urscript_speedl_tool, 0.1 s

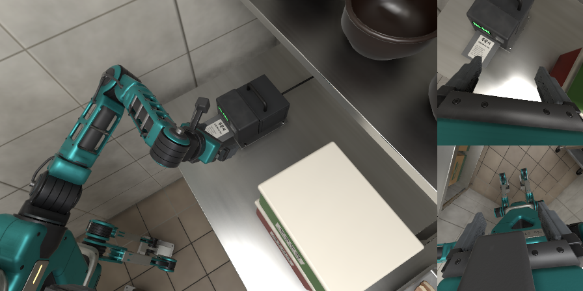R -271 480 -87, 0 100 0, -25 0 -97, 94. L -53 622 300, 36 81 46, 79 0 -61, 94. Camera 860, -7 91 41, 100 8 0

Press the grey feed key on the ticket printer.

speedl(in_tool([0.000, 0.000, 0.000, 0.00, 0.00, 0.00]), a=5) # right
rq_move(0) # right
speedl(in_tool([0.002, 0.001, -0.012, 0.00, 0.00, 0.00]), a=5) # left
rq_move(0) # left
